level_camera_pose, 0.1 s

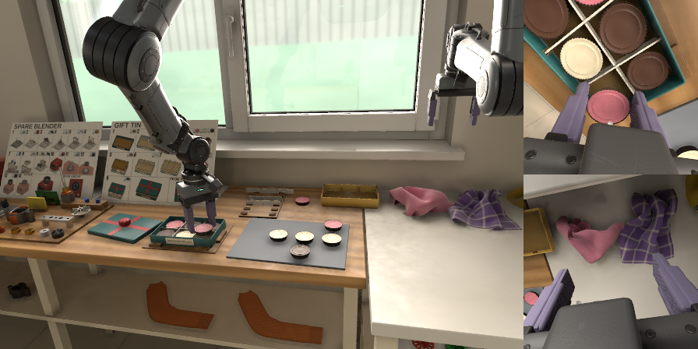R 502 214 972, 4 98 17, 97 0 -23, 94. L -188 435 868, -1 100 0, 85 1 53, 50. Base. Camera 488, -2 33 94, 100 6 0
R626554493504598517597500477094 L453609467499600500585501553050 B500500500

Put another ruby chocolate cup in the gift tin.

L453612467500600500585500553047
